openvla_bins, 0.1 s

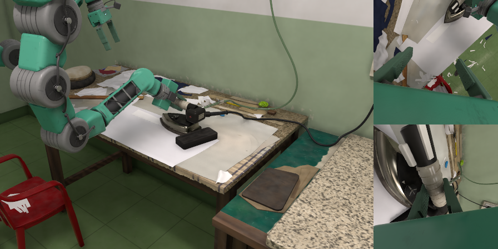R -15 -79 1428, 61 33 72, 40 -91 8, 31. L -306 -336 1423, 33 84 43, -14 49 -86, 104. Camera 1449, 0 -90 -44

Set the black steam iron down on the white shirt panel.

128 122 125 128 128 128 0 128 128 128 128 128 128 255
